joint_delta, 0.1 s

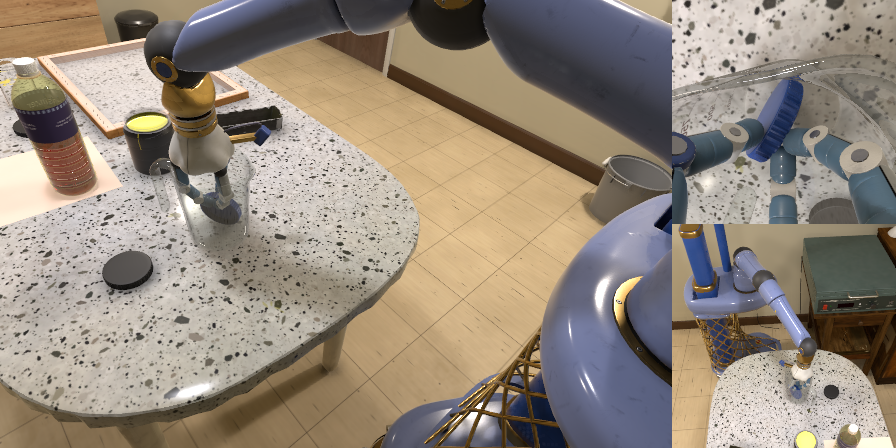R joints 75 70 20 50 -30 62 -90, 282 -597 79, -11 -8 -99, 80 59 -14, 11, tips 0 -24 146, 7 4 146, -7 3 147. Torso joints 530. Camera 508 -92 530, -53 -51 -68, -75 66 9

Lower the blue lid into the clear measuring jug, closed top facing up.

R508500508498508505490504t500493501i500500500m500500500
